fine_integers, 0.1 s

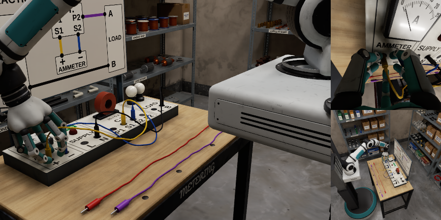R 572 286 863, -22 -29 -93, -57 -74 36, 39, tips 0 -26 146, 26 -8 147, 15 24 147, -16 22 147, -26 -8 147. Base. Camera -137 677 1267, 61 -71 -36, -76 -65 -1
57185,28578,86335,26402,-8927,-1612,3869,0,-2583,14639,2605,-837,14657,1545,2422,14674,-1635,2208,14669,-2618,-830,14675,0,0,0

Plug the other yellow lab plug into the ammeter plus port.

57271,28515,86262,26414,-8901,-1657,4530,0,-3201,14851,2706,-897,14635,2086,2548,14799,-1618,2215,14604,-2664,-875,14711,8,0,-1
